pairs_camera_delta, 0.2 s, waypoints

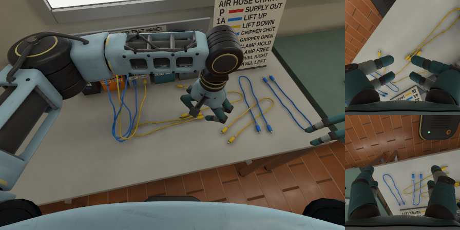R 448 56 458, 0 51 86, -100 0 0, 112, tips 19 -66 131, 19 66 131, -19 66 131, -19 -66 131. L 92 -7 504, 0 50 86, -84 -47 28, 28, tips 19 22 109, 19 -22 109, -19 -22 109, -19 22 109. Base. Head 0 60. Camera 615, 0 -50 -86

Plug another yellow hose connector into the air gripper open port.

R: position x=+0 y=+0 z=+0 thumb thumb_x=+0 thumb_y=+0 thumb_z=+0 index index_x=+0 index_y=+0 index_z=+0 middle middle_x=+0 middle_y=+0 middle_z=+0 ring ring_x=+0 ring_y=+0 ring_z=+0 | L: position x=+1 y=+3 z=+55 rotation rx=-0.3 ry=+6.6 rz=+12.0 grip=+1 thumb thumb_x=+0 thumb_y=+0 thumb_z=+0 index index_x=+0 index_y=+0 index_z=+0 middle middle_x=+0 middle_y=+0 middle_z=+0 ring ring_x=+0 ring_y=+0 ring_z=+0 | base forward=+0 left=+0 turn_left=+0.0
